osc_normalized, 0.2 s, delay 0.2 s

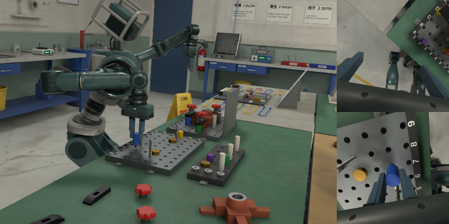R 142 -474 78, 0 0 -100, -88 48 0, 25. L 425 225 264, 0 0 -100, 0 -100 0, 110. Base. Camera 139 -1678 467, 9 97 -24, 99 -8 7

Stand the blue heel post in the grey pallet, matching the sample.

[0.000, 0.000, -0.027, 0.000, 0.000, 0.000, 1.00, 0.000, 0.000, 0.000, 0.000, 0.000, 0.000, -1.00, 0.000, 0.000, 0.000]
